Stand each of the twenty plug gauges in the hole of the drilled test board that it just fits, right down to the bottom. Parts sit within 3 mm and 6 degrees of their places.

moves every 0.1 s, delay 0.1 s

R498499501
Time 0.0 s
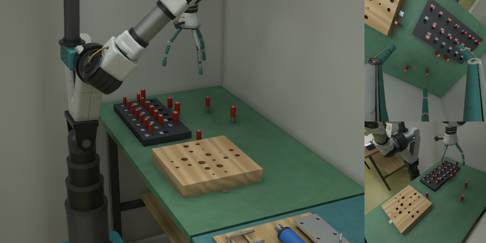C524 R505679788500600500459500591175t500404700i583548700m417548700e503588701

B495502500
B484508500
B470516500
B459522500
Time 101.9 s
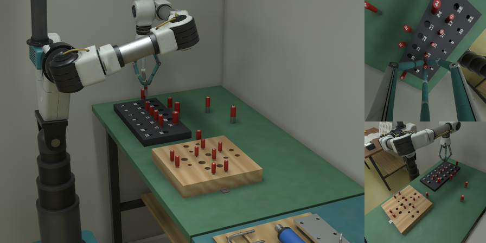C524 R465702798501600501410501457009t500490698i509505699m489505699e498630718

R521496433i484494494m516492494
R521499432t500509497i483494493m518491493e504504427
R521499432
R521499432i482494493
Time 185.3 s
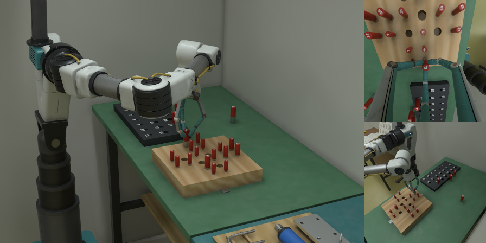C524 R502719717497600502402497518014t500488698i511506699m486508699e477651632

R499509500
R498507500
R498506501
hold
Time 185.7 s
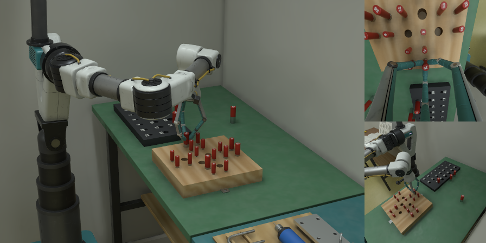C524 R502722717497600502402497518014t500488698i511506699m486508699e477651631

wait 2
Rt500509497i484493494m517491493
Rt500503499i494497498m506497498
R499498500t500499500i501500500m499500500
Rt500499500i501501500m499501500
Rt500498500i501501500m499501500
R499498501t500498500i502501500m499501500
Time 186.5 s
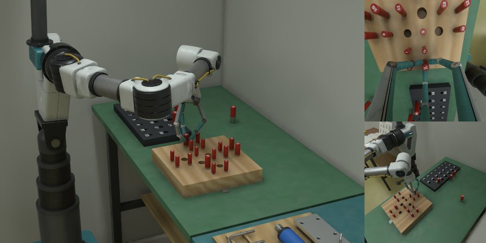C524 R502722717497600502402497518019t500486698i513507699m484509699e477652631

R499493501t500497500i502501500m498501500
R498486501
R498478502t500497500i503502500
R497472504t500497501
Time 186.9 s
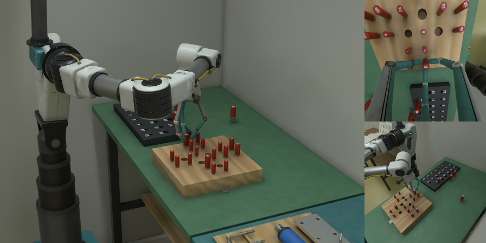C524 R502718717497600502402497518025t500482698i516509699m482510699e477651632

R497471515t500497501i502502500
R495475527t500498501e517487520
R493482544
R490489557t500499500i501500500
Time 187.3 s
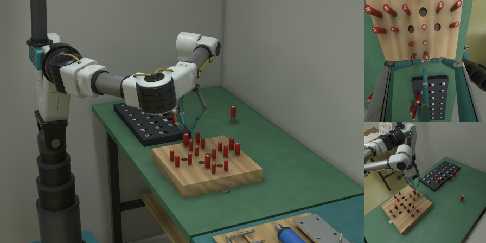C524 R501710726497600502402497518028t500480699i517510699m482510699e482647638

R489494565499501499500
R489497568t500499500
R489498568e530490558
R488499567e526491560
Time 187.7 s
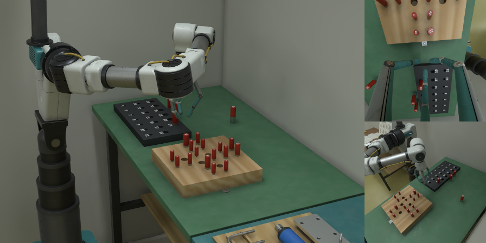C524 R498710746498600501402498519029t500479699i518510699m482510699e494643658

R488499567e522491562
R488499567500500499500
R489499567
R488500567
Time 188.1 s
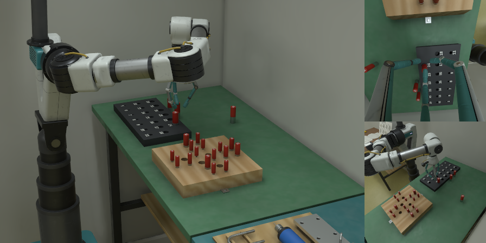C524 R494710768498600500402498519029t500479699i518510699m482510699e501640680

R488501567
R489501567501500499500
R488503567
R489505567500500498500
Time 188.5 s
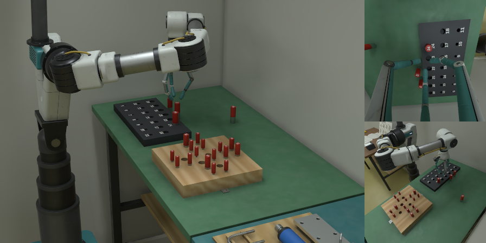C524 R491710790499600500402499519029t500479699i518510699m482510699e503640703

R489508566
R489511564
R490514555
R492516544
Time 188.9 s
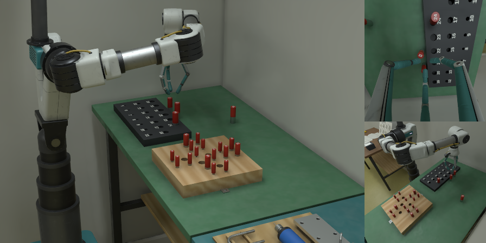C524 R487715813500600499402500519029t500479699i518510699m482510699e499641724

R495516528
R497514515
R498509506
hold
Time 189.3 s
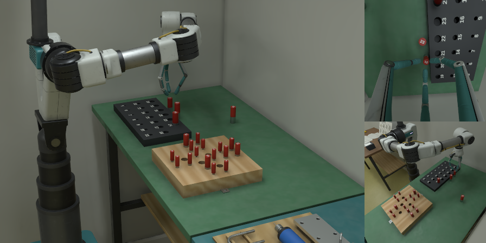C524 R486719819500600500402500519029t500479699i518510699m482510699e498644731

hold
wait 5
R498499500
hold
hold
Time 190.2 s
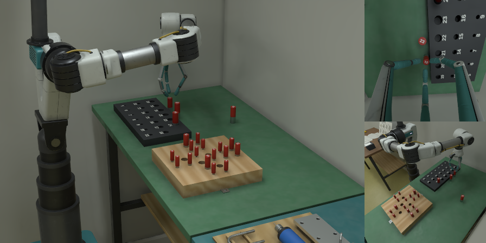C524 R486720819500600500402500519029t500479699i518510699m482510699e498644731

hold
R499503500e500498499
R499508499e501503498
R499515499e501506499
R498519499
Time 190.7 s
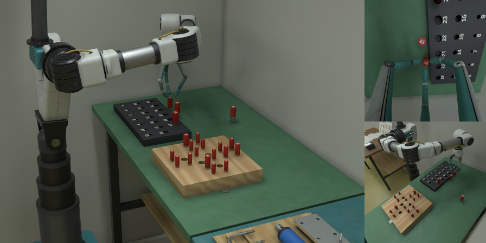C524 R486723818500600500402500519029t500479699i518510699m482510699e498644730

R498518500
R498514500
hold
R499503501
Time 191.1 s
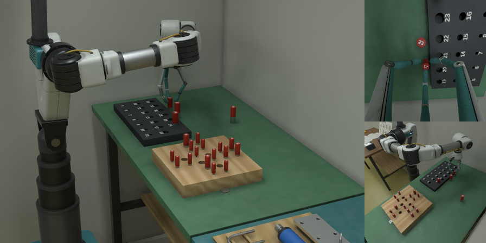C524 R486727818500600500402500519029t500479699i518510699m482510699e498647731

hold
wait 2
R499500500t500504500i496498500m503498500
hold
Rt500504500
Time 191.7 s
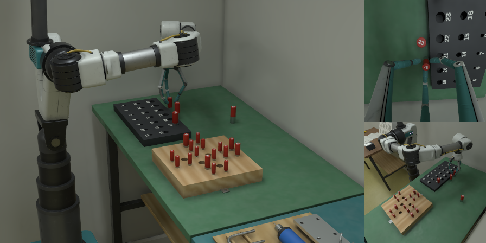C524 R486728818500600500402500519023t500482699i516509699m484509699e498647731

Rt500504500i496498500m503498500
Rt500504500m503498500
Rt500499500i499500500m501500500
R498494500t500504498i493496497m507496497
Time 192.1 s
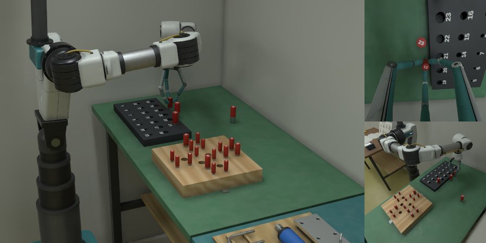C524 R486728818500600500402500519019t500486699i514508700m485508699e498647731

R498486500t500511496i484491494m516491494
R498471500t500517494i478488490m522488490
R499458499
R501448494t500514495m522489491
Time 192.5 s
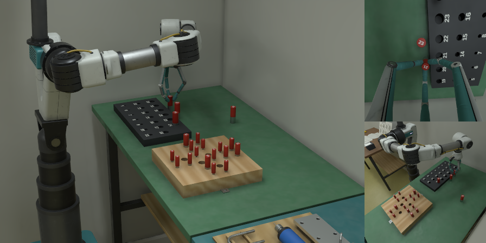C524 R486723818500600500402500519015t500488698i512507699m486507698e498644730

R503445486
R506447473500501500500
R509452463500502500500
R512461452500503500500
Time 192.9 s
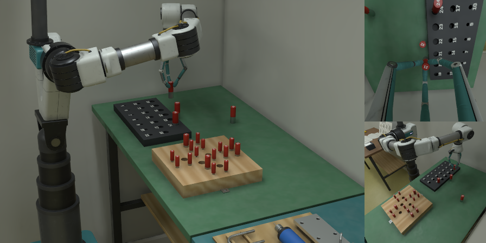C524 R487705813500600500402500520015t500488698i512507699m487507698e499635722

R515469446
R516479440499503501500
R517487438499503501500
R517493436499503501500
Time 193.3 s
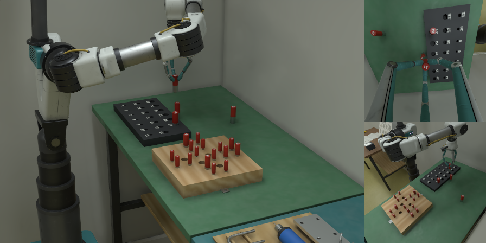C524 R493696795500600501403500523015t500488698i512506699m487507698e501632703

R517497436499503500500
R517498436499503500500
R517499436500504500500
R517498436500504501500e488508437
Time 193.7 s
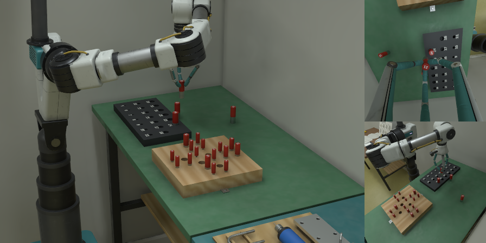C524 R501695770500600501404499527015t500488698i512506699m487507698e500635682

R517499435499504501500e484506437
R516498435499504501500
R517498436499503500500
R516498436499503500500
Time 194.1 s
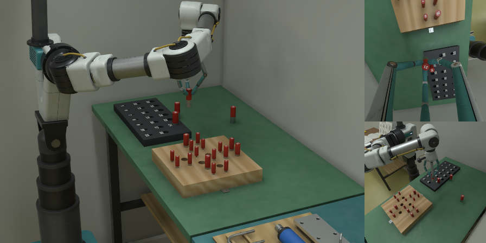C524 R506695751499600501405499531015t500488698i512506699m487507698e495637662

R517498436499503500500
R517499436499503500500i478490491m522490491
R517500436500503500500
R517503436500503500500e469514454
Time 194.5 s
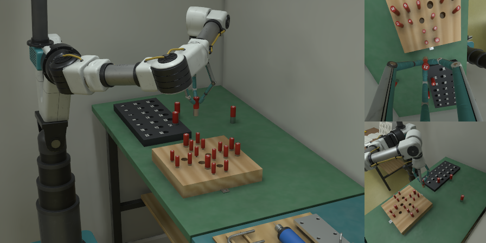C524 R513695727499600501406498535015t500488698i512507699m487507698e487641644

R516509438500503500500e469514459
R515520444499503500500e471514464
R512531452
R509538466499502500500
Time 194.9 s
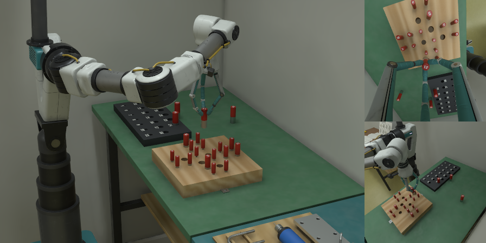C524 R519701708498600501407498538015t500488698i512507699m487507698e477646632

R505538478
R502531489
R500521496
R499511500
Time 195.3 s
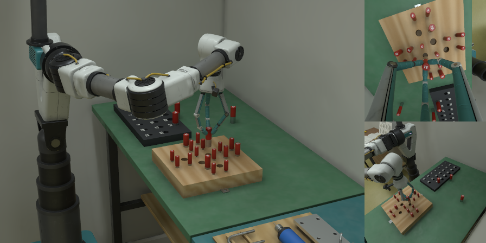C524 R521712702498600501408498539015t500488698i512507699m487507698e473650628

R498504501
hold
hold
hold
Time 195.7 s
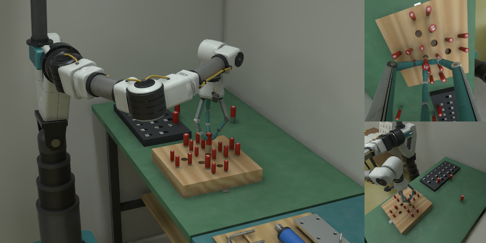C524 R521714702498600501408498539015t500488698i512507699m487507698e473650628

R498501501499500499500
R497503500498500499500
R497505500
R498505500
R499504501
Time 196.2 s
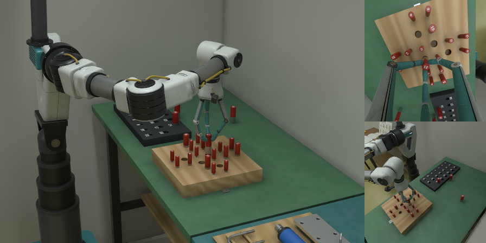C524 R521716701499600499408500539015t500488698i512507699m487507698e473651628

R499504501
R499503501
R498503501
hold
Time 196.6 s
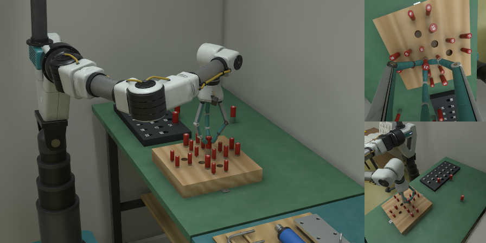C524 R521717701499600499408499539015t500488698i512507699m487507698e474651628

hold
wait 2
R499502500
R499506500m523491491
R499509500
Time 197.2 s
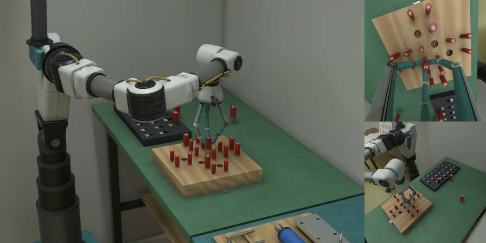C524 R521719701499600499408499539015t500488698i512507699m487507698e473651628

R499509501
R498507501
R498505501
hold
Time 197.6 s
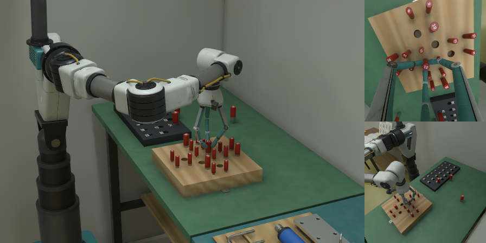C524 R521722701499600499408499539015t500488698i512507699m487508698e473652628

Ri477490490
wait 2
Rt500506498i488495496m512495496
Rt500499500i500500501m500500501
R499499501i501500500m499500500
Rt500499500i501501500m499501500
Rt500498500i501501499m499501499
R499497500t500497500i502501500m498501500
R498492500i502501500m498501500
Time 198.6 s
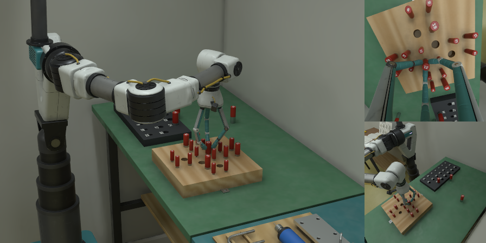C524 R521722701499600499408499539020t500485698i515508699m485509699e473652628

R498485501t500498500i502502500
R499477502t500497501i502502500
R500473506t500497501m499501500
R504475517t500497501i501501500
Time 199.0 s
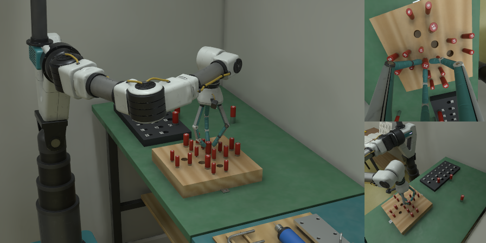C524 R521716702499600499408500539027t500481699i517510699m483510699e474651628

R508480530m499501501e521489521
R513487546e530487533
R517493558t500499500
R519497565
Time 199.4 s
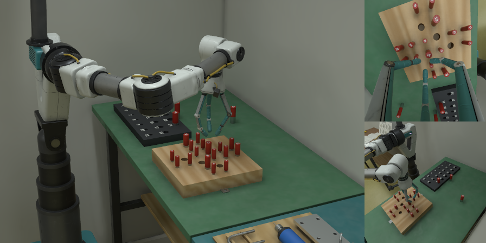C524 R524712712499600499408499539029t500479699i518511699m482511700e483647638

R520499567500500499500
R520499567
R519498567
R519498567
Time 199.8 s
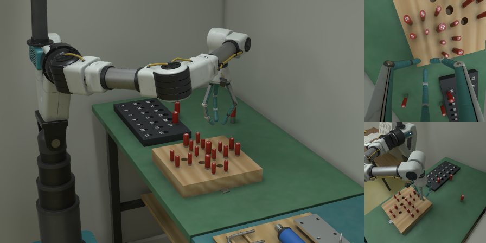C524 R532711737499600498408500539030t500479699i518511699m482511700e495645658

R519499567501500499500
R519499567
R519499567
R519500567
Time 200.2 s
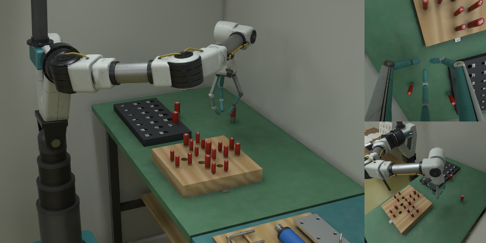C524 R538711759499600499408499539030t500479699i518511699m482511700e502644679

R520501567
R519504566
R519507564501500498500
R516512556
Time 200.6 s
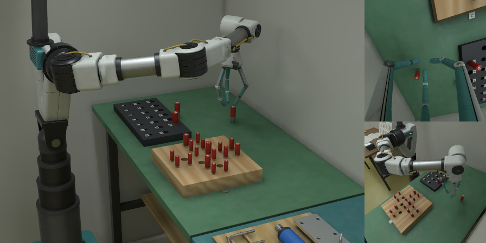C524 R544712778499600499408499539030t500479699i518511699m482511700e503645703

R513515546
R508515530
R504513517
R501508507
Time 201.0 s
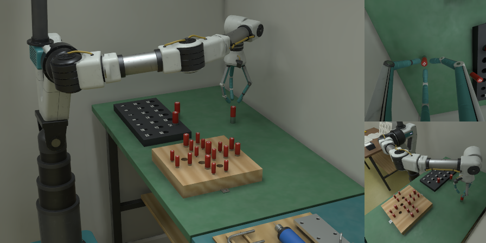C524 R549718794500600499408500539030t500479699i518511699m482511700e502648718

R499504502
hold
hold
hold
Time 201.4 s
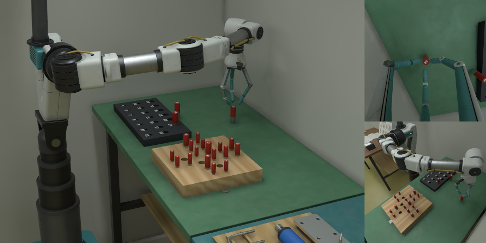C524 R549719794500600500408500539030t500479699i518511699m482511700e502648718

R498502500
R498507499
R498514499
R499519499
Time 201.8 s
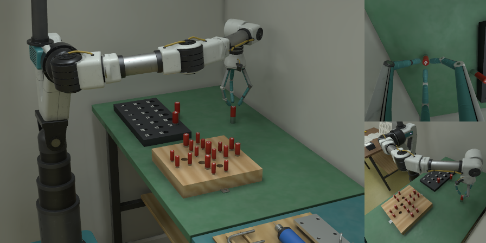C524 R549721794500600500408500539030t500479699i518511699m482511700e502650717

R498518500
R498514500
R498507500
hold
